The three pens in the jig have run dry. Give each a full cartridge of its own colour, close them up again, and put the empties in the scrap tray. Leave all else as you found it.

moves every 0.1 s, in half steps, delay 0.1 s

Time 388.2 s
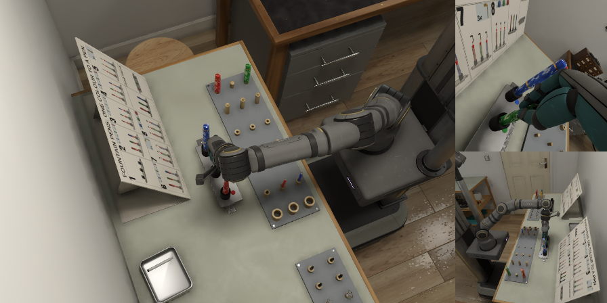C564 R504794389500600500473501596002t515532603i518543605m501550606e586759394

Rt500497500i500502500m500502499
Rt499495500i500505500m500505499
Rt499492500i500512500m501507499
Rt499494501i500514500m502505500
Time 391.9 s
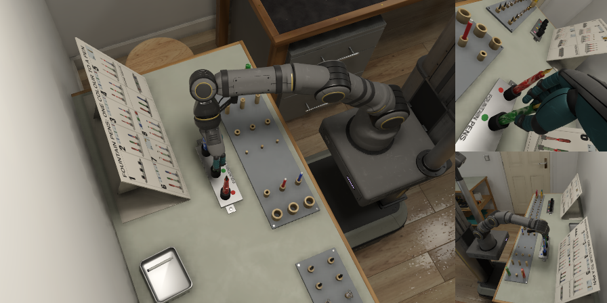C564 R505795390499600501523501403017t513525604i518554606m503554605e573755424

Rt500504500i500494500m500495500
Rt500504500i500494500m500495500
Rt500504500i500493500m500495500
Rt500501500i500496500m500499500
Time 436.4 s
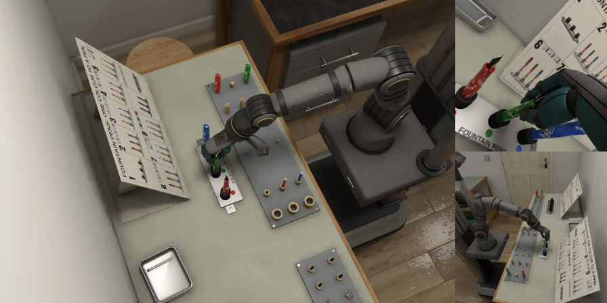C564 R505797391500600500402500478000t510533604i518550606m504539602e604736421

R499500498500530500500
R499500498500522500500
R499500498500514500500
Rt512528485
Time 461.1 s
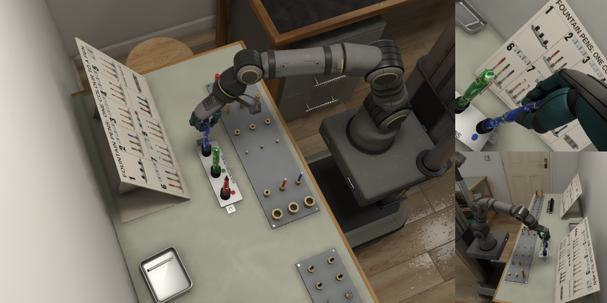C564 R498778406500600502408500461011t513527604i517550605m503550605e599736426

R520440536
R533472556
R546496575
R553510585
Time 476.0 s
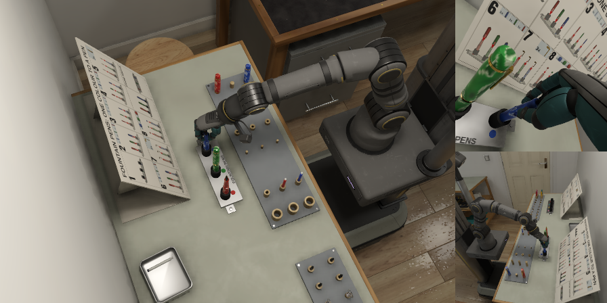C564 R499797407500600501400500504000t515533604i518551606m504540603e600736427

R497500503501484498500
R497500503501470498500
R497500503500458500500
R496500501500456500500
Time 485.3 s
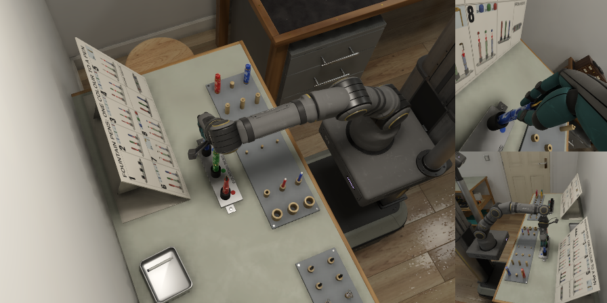C564 R498795405501600500465500594004t513531604i518548605m503546605e583750411

R500502500501404498500
R500502500501400498500t501512496m501497498
R502502501500398500500t502513495i499491497
R502500501500398500500
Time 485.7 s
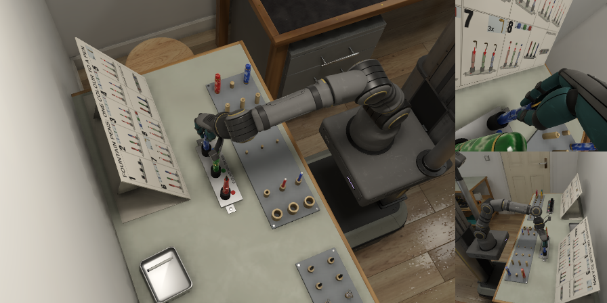C564 R498795406501600501426500567004t513530604i518548605m503546605e592741417

R502500501500398500500t501513495
R502502501500398500500i499490496
R500502500500398500500
R500502500500398500500
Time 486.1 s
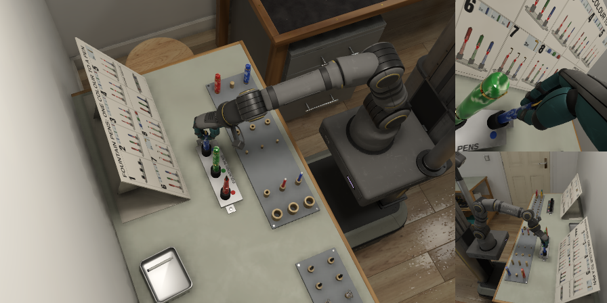C564 R499795406501600501402501518003t514532604i518549606m504546605e599737425

R499500502500398500500
R499500502498396499500
R499500502498396499500
R499500502498396499500
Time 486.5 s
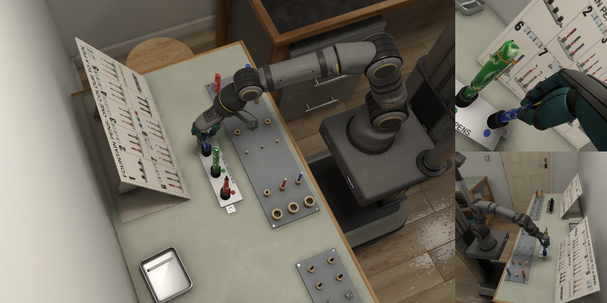C564 R498795406501600503407502463003t513532604i518549606m504547605e598737431

R499500502498396499500
R501500502498396499500
R501500502498396499500
R501500502499396498500
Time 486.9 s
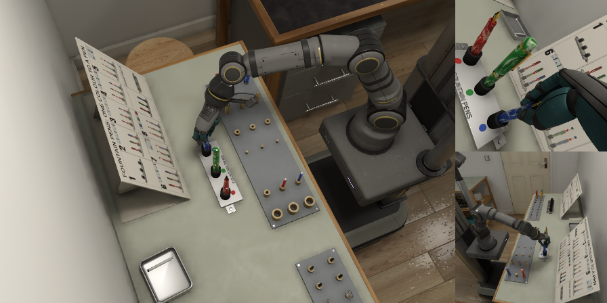C564 R498795407499600503440502420003t513532604i518549605m504547605e589741437

R499502502499396498500
R499502502499402498500
R499502502499418498500
R499502502501440498500
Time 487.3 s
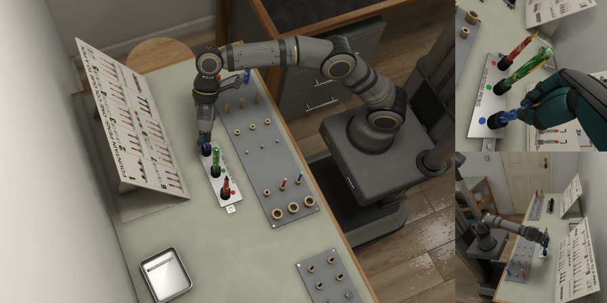C564 R498794407498600502492501400003t514532604i518548605m504547605e575753439

hold
R501502502501484498500
hold
hold
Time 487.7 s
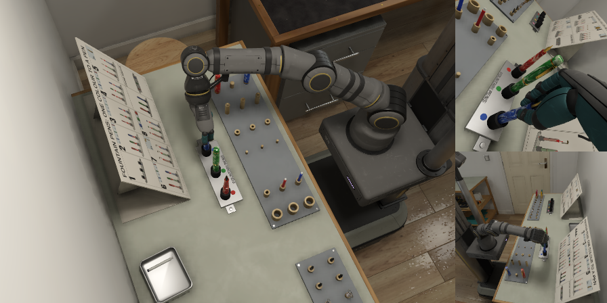C564 R498794407498600501518501402003t514532604i518548605m504547605e566763437

hold
hold
R500500500500500500500t499511496m500495498
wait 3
Rt500508498i499494498m501497499
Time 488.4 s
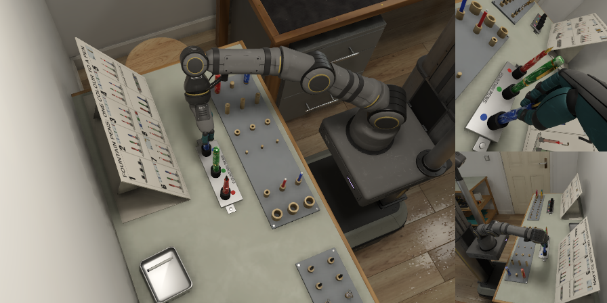C564 R498794407498600500519501402003t513532604i518548605m503547605e566764437

Rt500502500i500499500m500499500
Rt500499500i500501500m500501500
Ri500501500m500502500
Rt500498500i500502500m500503500
Rt500498500i500502500m500503500
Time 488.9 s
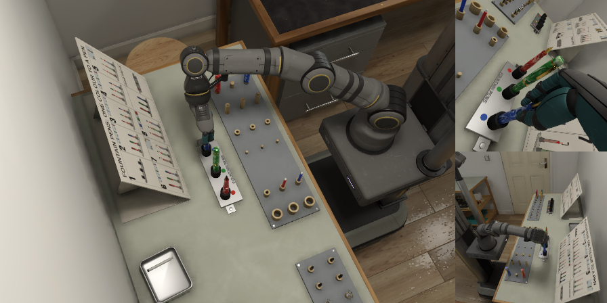C564 R498794407499600501519501402007t513529604i518550606m503548605e566764437

Rt500493500i500507500m500508500
R500500500t500494500
Ri500504500
hold
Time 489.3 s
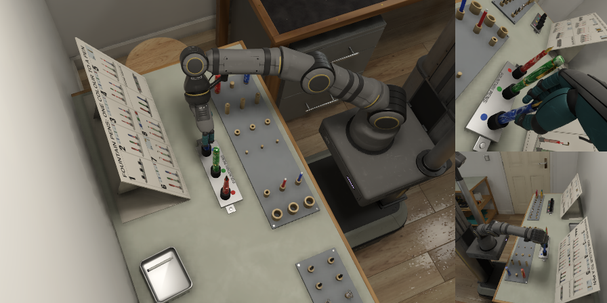C564 R498795407499600501519501402019t513524604i518556606m503555605e566764437

hold
R500500500
R500500500500506500500
R498500499500524500500
R500500500500546500500
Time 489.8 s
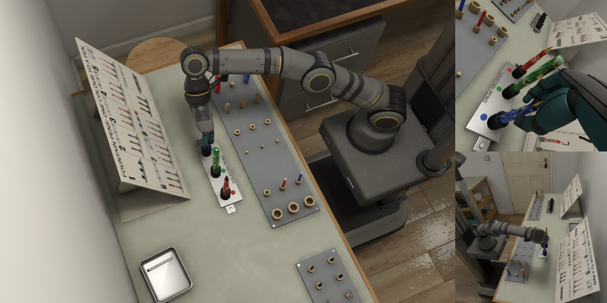C564 R498795407499600501518501402021t513523604i518556606m503556605e566763437

R501500498500576500500
R502500501500600500500
R504500501500616500500
R503500503500624500500
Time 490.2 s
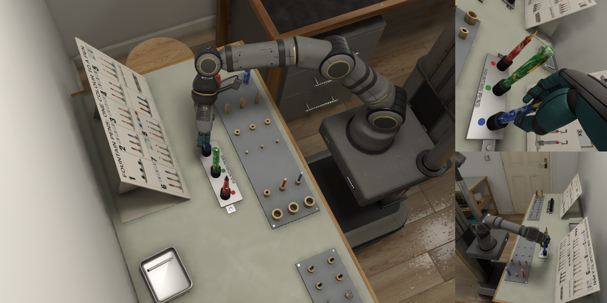C564 R498795406499600501478501402021t513523604i518556606m503556605e576751440

R501500502499626502500
R501498502501626502500
R500498500501626502500
R500496500499626502500
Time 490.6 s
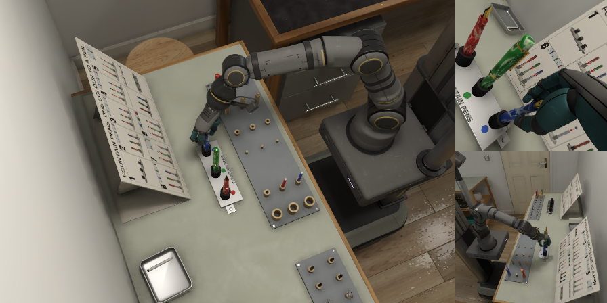C564 R498795407501600502421502438021t513523604i518556606m503556605e592739435

R499496498499624504500
R497494497499624504500
R494494498501626504500
R494494498503626505500
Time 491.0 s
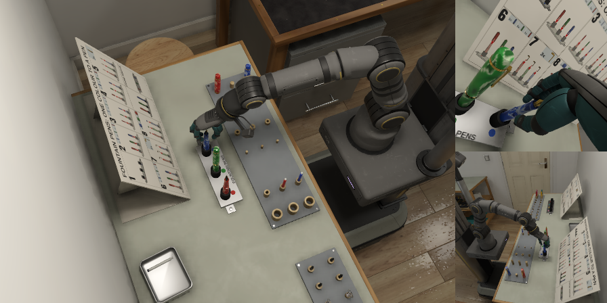C564 R499795406503600500400503501021t513523604i518556606m503556605e599736428

R494494500505628504500
R494496500505628504500
R496496501503628503500
R496498499503622503500
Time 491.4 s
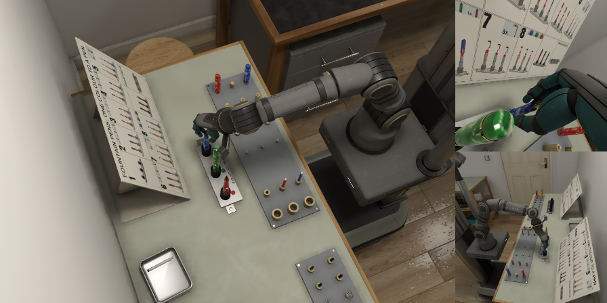C564 R498795406502600499423502564021t513523604i518556606m503556605e594740419

R499498498504604501500
R501500498504580499500
R502500499502548499500
hold
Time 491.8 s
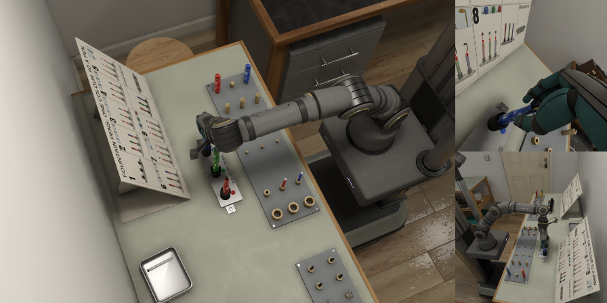C564 R498795405501600500468500595021t513523604i518556606m503556605e583750410

hold
R500500500
hold
hold
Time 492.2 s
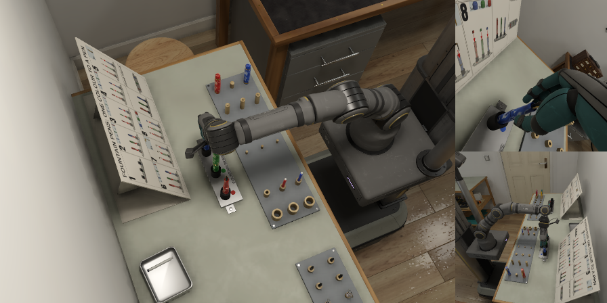C564 R498795405501600500474500597021t513523604i518556606m503556605e581753409

Rt500504500i500495500m500496500
Rt500505500i500494500m500495500
Ri500493500m500495500
Rt499504500i500493499m500495500
Rt499504500i500493499m500495500
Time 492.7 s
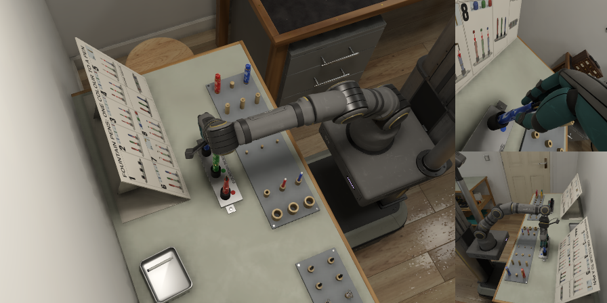C564 R498795405501600500474500597012t513527604i518551606m503552605e580753409

Rt500504500i500499499m500495500
Rt500499500m500495500
Rt500502500i499498500m500499500
Rt500507498i499493499m500499499
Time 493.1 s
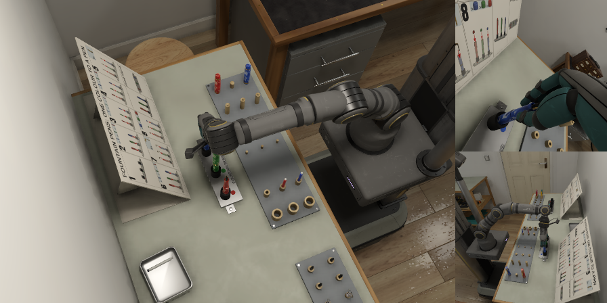C564 R498795405501600500474500597007t513529605i518549605m503547606e580753409

Rt501511496i499491497m501498498
hold
hold
Ri500492497m500497499
R500498500500496500500
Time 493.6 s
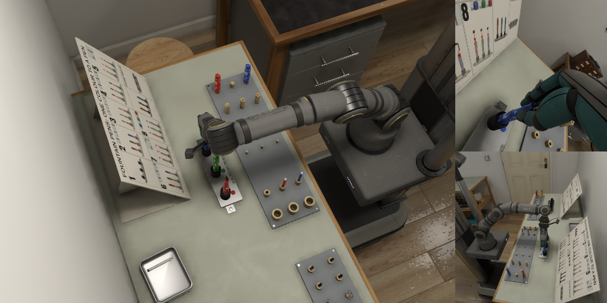C564 R498795405501600500474500597005t513530604i518548606m504547605e580753409

R500498500500482500500
R500500500500462500500
R502500501500438500500
R502500501500418500500t500510497m500497498
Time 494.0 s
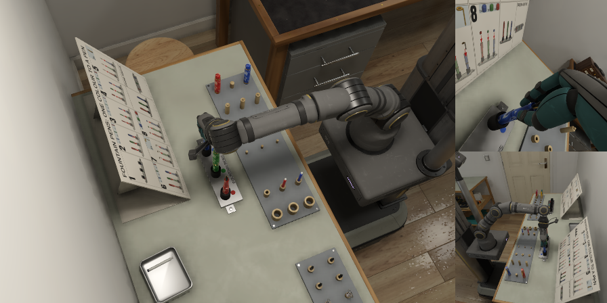C564 R498795405501600500463500593004t513530604i519548605m503547605e582751410

R502498501500406500500i499492497
R501498502500400500500t500511497
R502498501500398500500t500512496i498491497m501496499
R501498502500398500500t501513496
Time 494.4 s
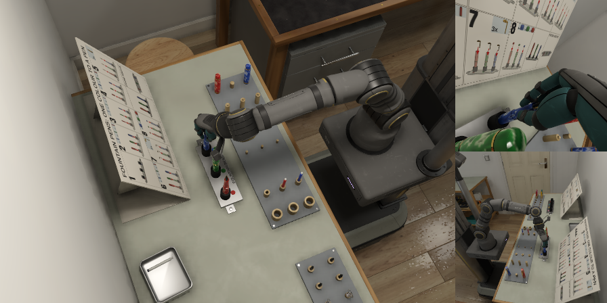C564 R498795405501600501423500564004t513530604i519547605m503547605e592742416

R501500502500398500500m501496498
R501502502500398500500i499490496
R501502502498398499500t500512496
R501502502500398500500
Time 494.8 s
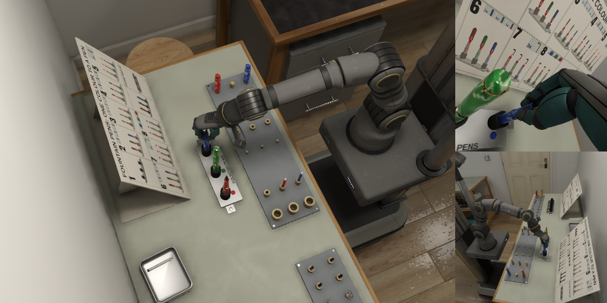C564 R498795406501600502401501513004t514531604i517548606m504548605e599737424

R499500504500398500500
R499500504500398500500
R499500504498398499500
R499500504498396499500
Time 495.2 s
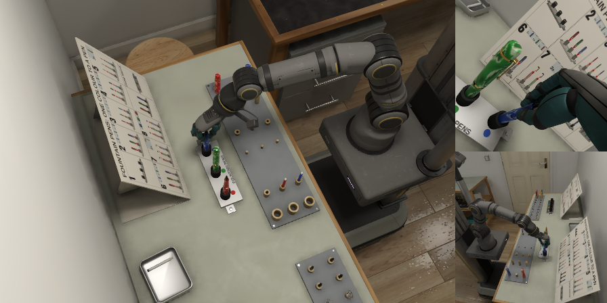C564 R499795406500600503409502459004t513531604i517548606m504548605e598736430

R497500503496396499500
R497500503496396499500
R497500503496396499500
R499500504498396499500
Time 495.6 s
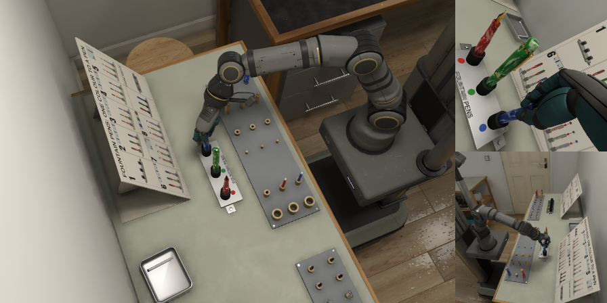C564 R498795406499600503444502417004t514531604i517547605m504547605e589741436

R499500504499396498500t499512495m500495498
R497500503499400498500
R497500503499414498500
R497500503499436498500
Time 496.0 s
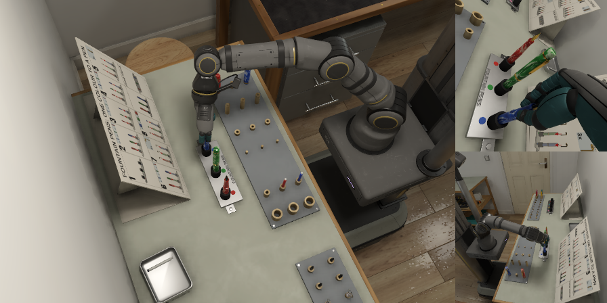C564 R498795406498600502496502400004t514530604i517547605m503546605e576752439

R499500502501460498500
R499500502
Rt497513496m500497499
hold
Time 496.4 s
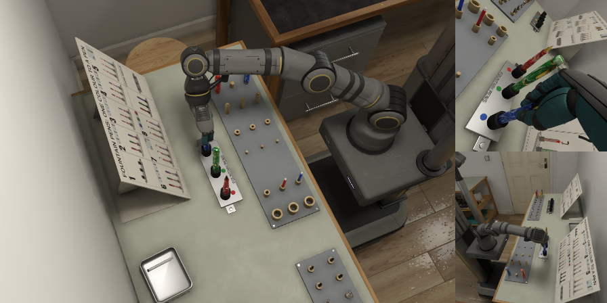C564 R498795406498600501519502402004t514530604i517548606m503546605e566763436

hold
hold
R498500499500500500500
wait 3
Rt498510497i500492498m500498499
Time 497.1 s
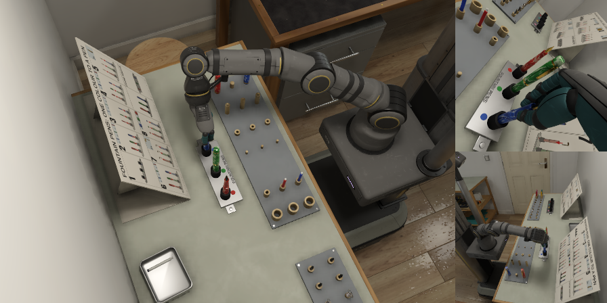C564 R498795406498600501519502402004t513530605i517548606m503546605e566764436

Rt499503499i500497499m500499500
Rt500499500i500501500m500501500
Rt500499500m500502500
Rt500499500i499502500m500502500
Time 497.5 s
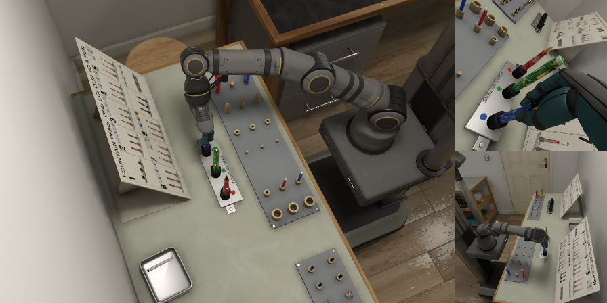C564 R498795406498600501519502402007t513529605i518549606m503547605e566764436

Rt500498500i499502500m500503500
Rt499495499i500505499m500506500
Rt499493499i500507499m500507500
Rt500496500i501505500
Rt500498500
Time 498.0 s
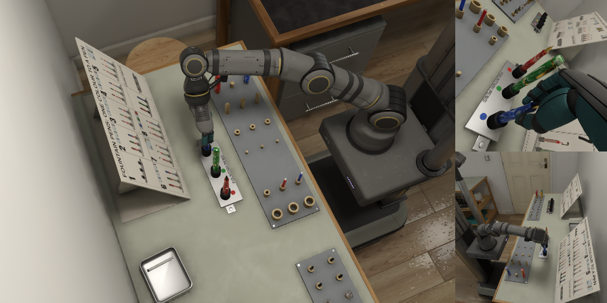C564 R497795406498600501519502402017t513524604i517554605m503553605e566764436

hold
hold
R502500501500504500500i500499500
R501500502500520500500
R501498502500540500500
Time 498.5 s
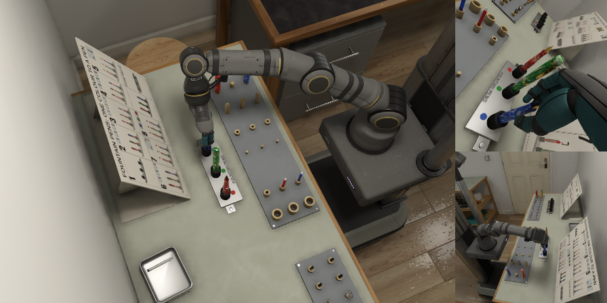C564 R497795406498600501519502402021t513522604i518557606m503556605e566764436

R501498502498572499500
R502500501498596499500
R502500501500614500500
R502500501499622502500
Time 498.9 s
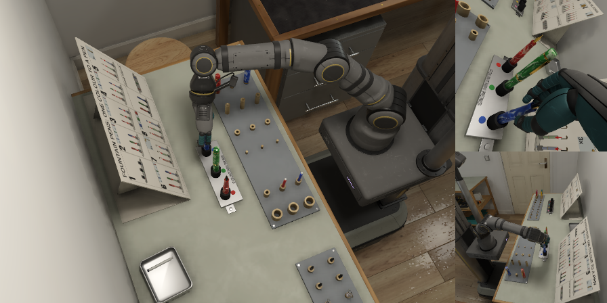C564 R498795406499600501488501401021t513522604i518556606m503556605e575752439

R502498501499626502500
R500498500499626502500
R500498500499626502500
R498498499499626502500
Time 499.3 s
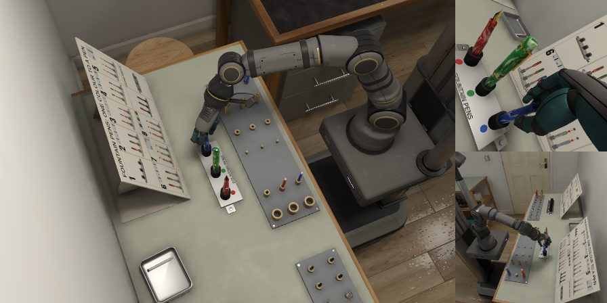C564 R498795406501600502429502429021t513522604i518556606m503556605e591740435

R499496498499626504500
R497496497501624504500
R497496497501624504500
R496494501503626505500
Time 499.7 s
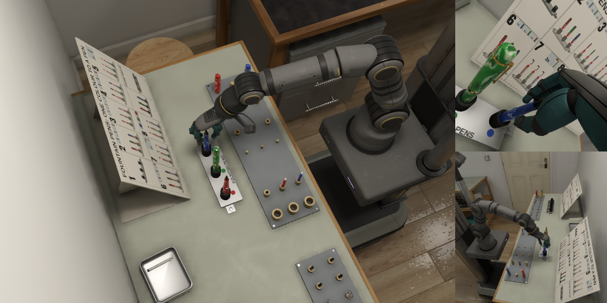C564 R499795406503600501401503490021t513522604i518556606m503556605e599736428

R496494501503628505500
R495496503503628503500
R496496501503628503500
R496496501504624501500
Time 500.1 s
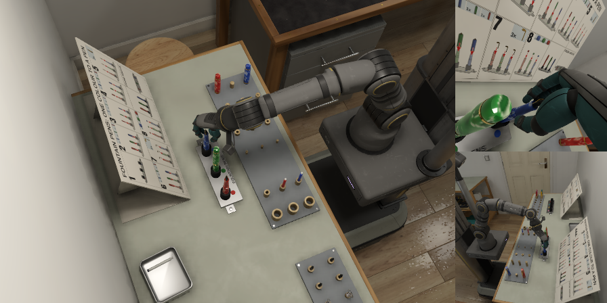C564 R499795406502600499416502554021t513522604i518556606m503556605e595739420

R499498498504608501500
R501500496504586499500
R501500496502554499500
R501500498502528499500
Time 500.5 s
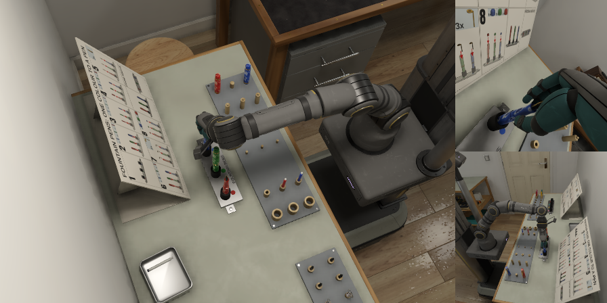C564 R498795406501600499462501593021t513522604i518556606m503556605e584749410

R500500500
hold
hold
hold
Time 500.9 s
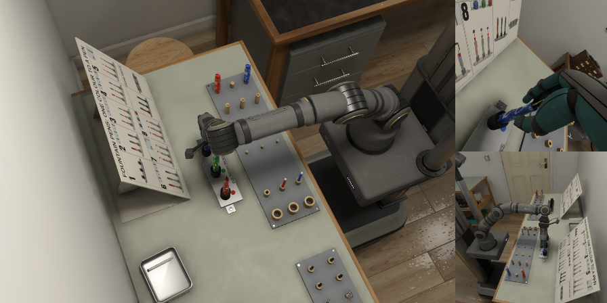C564 R498795405501600500474500597021t513522604i518556606m503556605e581753409

Rt500505500i500494500m500495500
hold
Ri500493499m501495500
Rt500504500i500493499m501495500
Rt500504500i500499500m500495500
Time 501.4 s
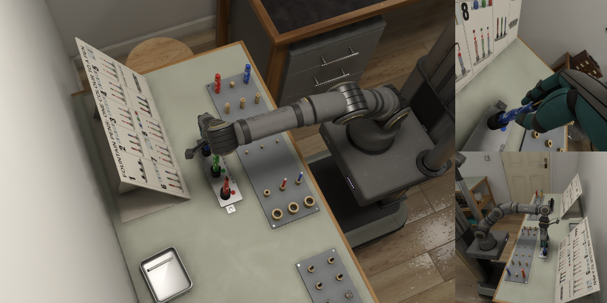C564 R498795405501600500474500597011t513527604i518551606m503551605e580753408

Rt500504500m500495500
Rt500500499i500497499m500499499
Rt500505498i499493498m500499499
Rt500509497i499491497m500498498
hold
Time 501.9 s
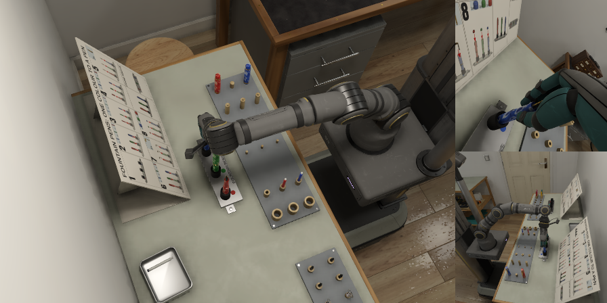C564 R498795405501600500474500597006t513529604i518548606m503548605e580753408

Rm500497499
Rt501507498
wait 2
R502498501500486500500
R502498501500468500500
R502498501500442500500
R500498500500420500500
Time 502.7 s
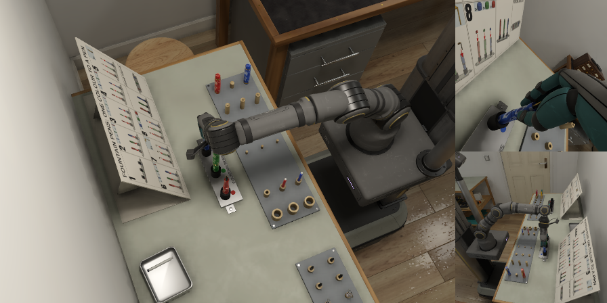C564 R498795405501600500468500595005t513530604i518548605m503547605e582752409

R500498500500406500500t500509497i499491497
R502498501500400500500t500511496i499490496m501497498
R502498501500398500500
R502498501500398500500
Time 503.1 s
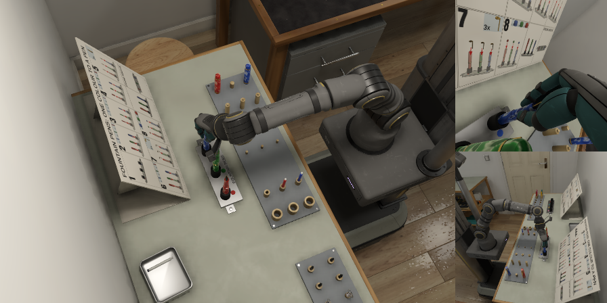C564 R498795405501600501430500571005t513530604i517548605m503547605e592742415

R502498501500398500500m500496498
R501500502498398499500
R501500502498398499500
R501500502498398499500
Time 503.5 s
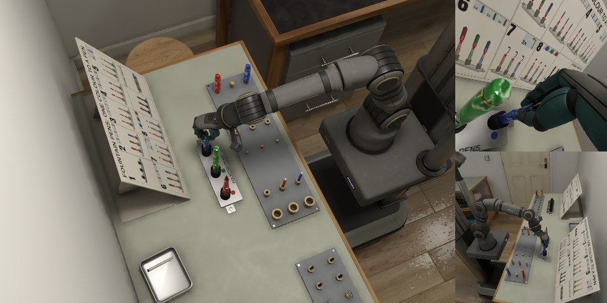C564 R498795406501600502403501523005t513530604i517548605m503547605e598737424

R499500502500398500500
R499498502499398502500
R499498504498398501500
R499498504498396499500
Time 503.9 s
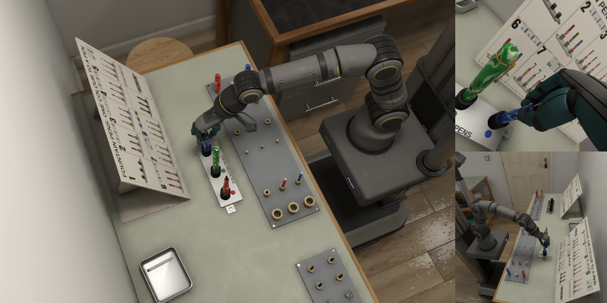C564 R498795406501600503405502468004t513530604i517548605m503547605e598736430

R499498504498396499500
R499498504498396499500
R499498504496396499500
R499500504496396499500
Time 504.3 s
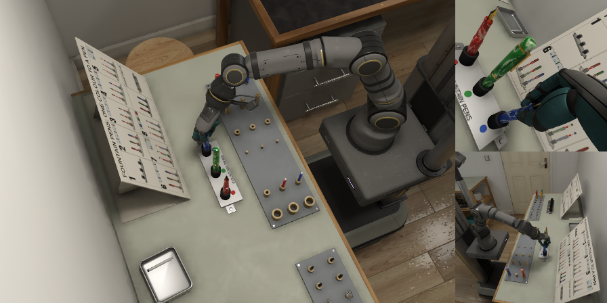C564 R498795406499600503436502423004t513530604i517548605m503547605e590740435

R499500504497396497500
R499500502499398498500
R499500502499412498500
R499500502501430498500
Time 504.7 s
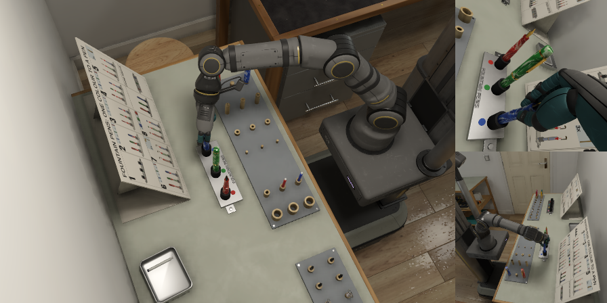C564 R498795406498600502487502401004t513530604i517547605m503547605e576751439

R499500502501456498500
hold
hold
Rt498512496m500498499
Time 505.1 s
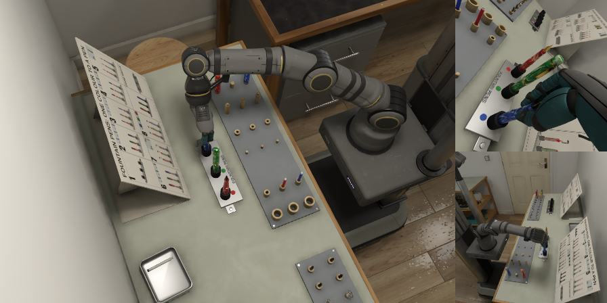C564 R498795406498600501518502402004t514530604i517547605m503546604e567763436

hold
hold
Rt499509497i500493497
Rt500503499i500498499m500499500
